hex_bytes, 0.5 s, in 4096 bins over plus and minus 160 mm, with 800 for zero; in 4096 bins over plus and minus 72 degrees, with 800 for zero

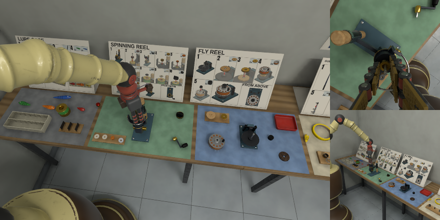R -145 761 458, 1 100 0, 50 0 -87, 20. Base. Camera 932, -2 84 55, 100 2 0

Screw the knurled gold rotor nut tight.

7FC80A8487FF7FB800EB2800800800
